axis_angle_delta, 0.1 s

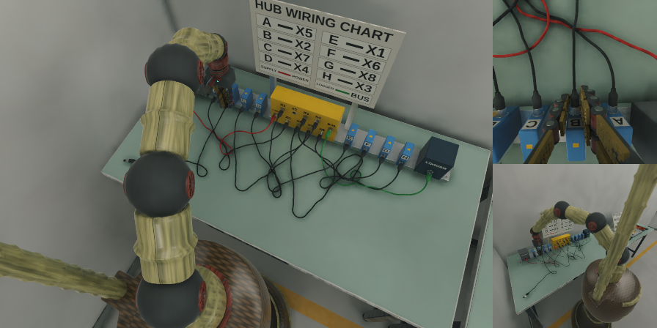R 697 293 919, 0 0 -100, 0 100 0, 18. Base. Camera 77 -202 1923, 37 27 -89, 44 -89 -9

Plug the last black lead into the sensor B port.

position: 0.0 0.0 0.0; rotation: 0.77 -0.17 0.61 0.1; gripper: 2.8
base: 0.0 0.0 0.0
